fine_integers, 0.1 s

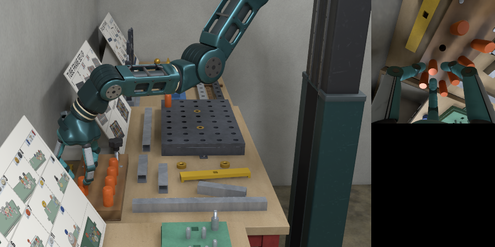R 550 256 43, 0 0 -100, -100 -1 0, 37, tips 0 -27 152, 24 14 153, -23 13 152. Base. Camera 348 1307 599, -4 -93 -37, -100 4 1
55011,25632,4266,-22292,22081,9,3726,0,-2681,15188,2355,1360,15260,-2320,1339,15192,0,0,0

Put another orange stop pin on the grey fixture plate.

55108,25686,2955,-22276,22063,-21,3690,0,-2689,15187,2343,1380,15267,-2348,1309,15187,-12,0,-2
